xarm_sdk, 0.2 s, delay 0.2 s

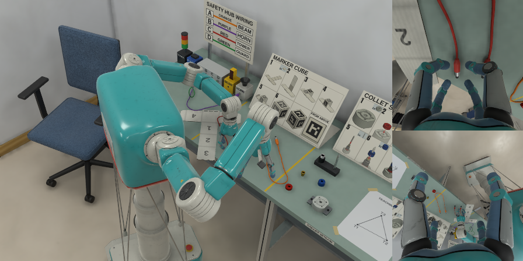R 265 -439 414, 5 13 -99, -42 90 10, 126, tips 0 -73 123, 72 0 123, 0 72 123, -72 0 123. L 392 -2 42, -5 -9 -99, 95 30 -7, 43, tips 0 28 123, 28 0 123, 0 -28 123, -28 0 123. Base. Camera -242 -1235 1403, 27 68 -68, 93 -36 0
right.set_servo_cartesian([264.7, -438.7, 414.3, 174.2, 5.7, -155.7])
right.set_gripper_position(850)
right.move_thumb(0.0, -72.6, 123.2)
right.move_index(72.4, 0.0, 123.3)
right.move_middle(0.0, 72.4, 123.3)
right.move_ring(-72.4, 0.0, 123.3)
left.set_servo_cartesian([391.7, -2.1, 42.1, -175.7, 4.2, 108.0])
left.set_gripper_position(289)
left.move_thumb(0.0, 28.0, 122.9)
left.move_index(28.3, 0.0, 122.9)
left.move_middle(0.0, -28.3, 123.1)
left.move_ring(-28.5, 0.0, 123.0)
base.move(0.0, 0.0, 0.0)

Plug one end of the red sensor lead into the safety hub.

right.set_servo_cartesian([264.8, -438.5, 414.3, 174.2, 5.7, -155.7])
right.move_ring(-72.3, 0.0, 123.3)
left.set_servo_cartesian([389.2, 0.8, 11.9, -175.7, 4.2, 107.7])
left.set_gripper_position(199)
left.move_thumb(0.0, 21.5, 122.9)
left.move_index(22.0, 0.0, 122.9)
left.move_middle(0.0, -20.4, 123.1)
left.move_ring(-20.8, 0.0, 123.0)
